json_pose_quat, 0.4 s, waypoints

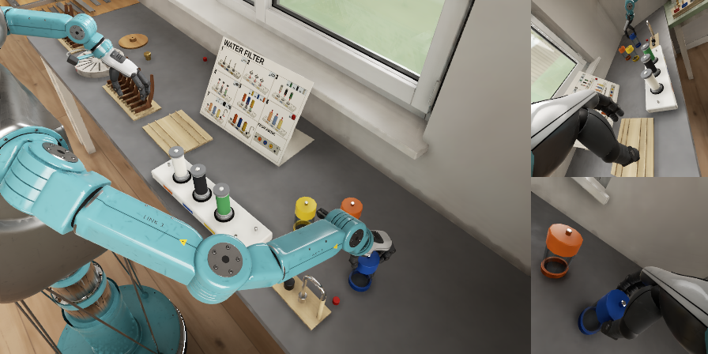R 535 -586 110, 0 0 -100, 91 -42 0, 50, tips 15 13 124, 24 78 125, 6 78 125. L 422 252 234, 0 0 -100, -58 82 0, 62, tips 15 -8 125, 24 -85 126, 6 -85 126. Base. Camera 2 -773 948, 48 49 -73, 71 -70 0
{"right": {"position": [0.535, -0.586, 0.110], "rotation": [0.000, -0.843, -0.538, -0.001], "gripper": 0.050, "thumb": [0.015, 0.013, 0.124], "index": [0.024, 0.078, 0.125], "middle": [0.006, 0.078, 0.125]}, "left": {"position": [0.422, 0.252, 0.234], "rotation": [0.002, -0.303, 0.953, 0.001], "gripper": 0.062, "thumb": [0.015, -0.008, 0.125], "index": [0.024, -0.085, 0.126], "middle": [0.006, -0.085, 0.126]}, "base": [0.000, 0.000, 0.000]}

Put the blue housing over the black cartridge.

{"right": {"position": [0.534, -0.583, 0.160], "rotation": [0.000, -0.813, -0.582, 0.000], "gripper": 0.035, "thumb": [0.017, 0.039, 0.119], "index": [0.023, 0.064, 0.123], "middle": [0.006, 0.063, 0.121]}, "left": {"index": [0.024, -0.086, 0.126], "middle": [0.006, -0.086, 0.126]}}
